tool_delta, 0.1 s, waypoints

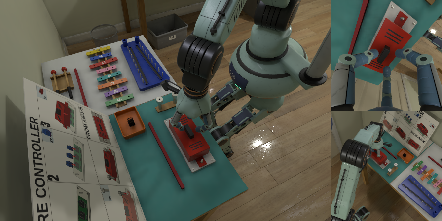R 66 527 337, 0 100 0, 90 0 43, 40, tips 0 -28 146, 24 14 147, -24 14 146. Camera 1420, -1 81 59, 100 1 0

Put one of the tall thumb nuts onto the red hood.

R536492494500500507501t500500500i501500500m500500500
